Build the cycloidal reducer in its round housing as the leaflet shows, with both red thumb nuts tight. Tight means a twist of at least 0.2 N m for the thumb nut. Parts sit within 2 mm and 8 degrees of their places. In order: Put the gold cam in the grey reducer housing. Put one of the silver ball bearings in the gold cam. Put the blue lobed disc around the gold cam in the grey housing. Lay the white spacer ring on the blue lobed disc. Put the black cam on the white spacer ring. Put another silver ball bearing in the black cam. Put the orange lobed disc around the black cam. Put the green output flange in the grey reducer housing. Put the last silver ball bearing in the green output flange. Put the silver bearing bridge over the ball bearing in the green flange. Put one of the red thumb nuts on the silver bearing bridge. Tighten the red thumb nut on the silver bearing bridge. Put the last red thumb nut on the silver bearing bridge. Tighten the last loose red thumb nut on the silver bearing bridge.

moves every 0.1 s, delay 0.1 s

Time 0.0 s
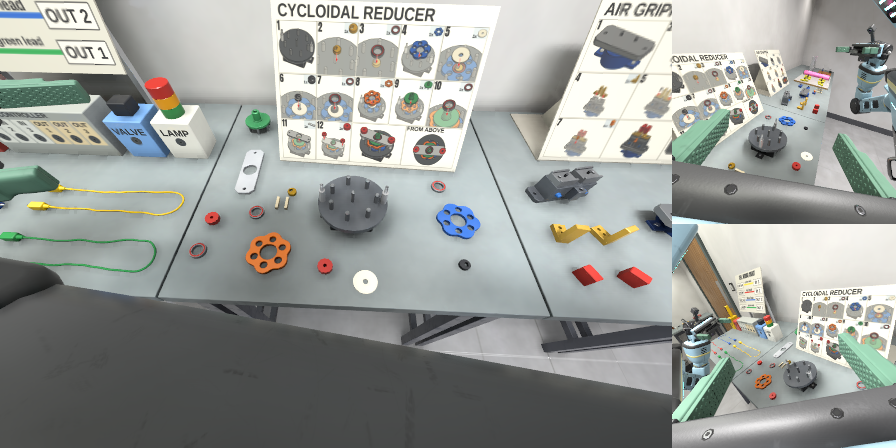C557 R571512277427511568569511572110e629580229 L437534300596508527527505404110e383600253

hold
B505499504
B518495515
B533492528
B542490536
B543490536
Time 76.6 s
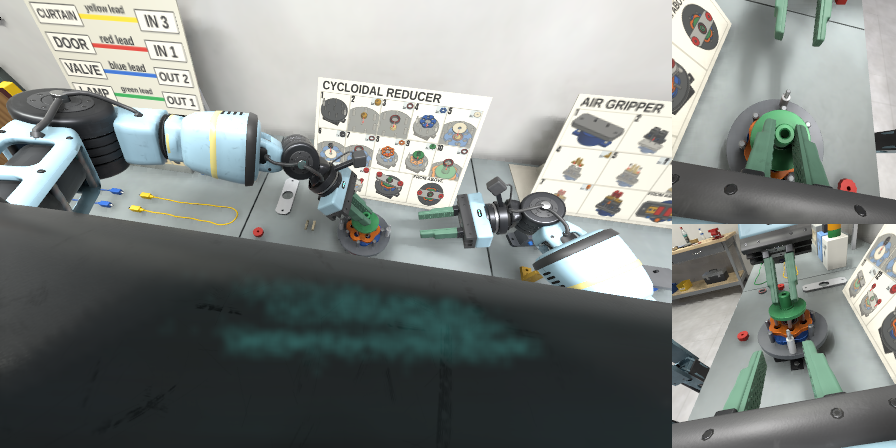C557 R547615325406534510510500599040e620596246 L518617331567573485478500402019e411552321

L500507500
L500510499
L500510500
L500509500
L500505501
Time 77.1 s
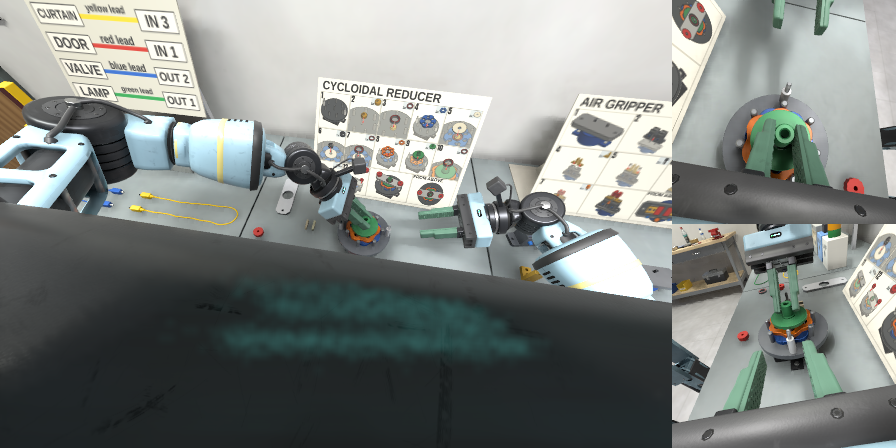C557 R547615325406534510510500599040e620596246 L518622331566573484477500403019e412555322

L500502501
hold
hold
L500501500500500500515
R500500500 L500501500500500500510
hold
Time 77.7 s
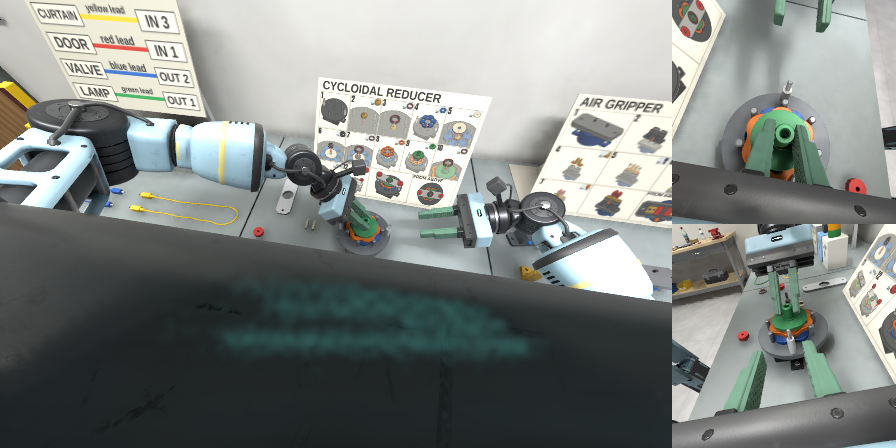C557 R547615326406534510510500599040e620596246 L518623331566573484477500403026e412556322

L500500500
hold
hold
L500490500
L498481500500500500523
L487482499501497501500
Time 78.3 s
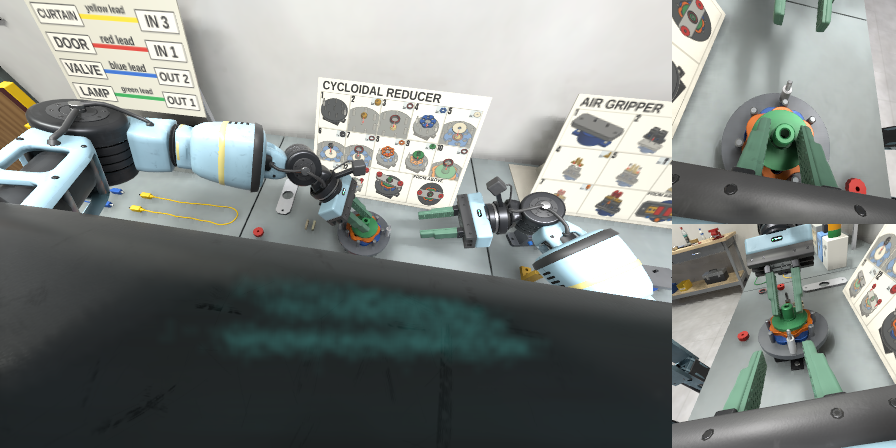C557 R547615325406534510510500599040e620596246 L518622330566573484477500403029e412555321

L474490496500494501500
L461499496500490502500
L453507495500488502500e461487483
L451511493500488502500
L451512492500488502500
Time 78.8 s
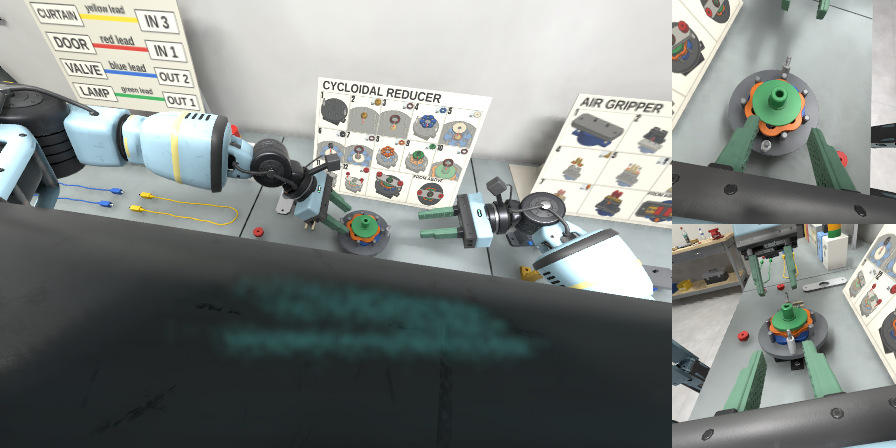C557 R547615325406534510510500599040e620596246 L503618329566575494491500400052e397548316

L450511492500488503500
L448511491500488503500
L448511491500488502500e461500462
L449511491499488502500
L449511492499488503500
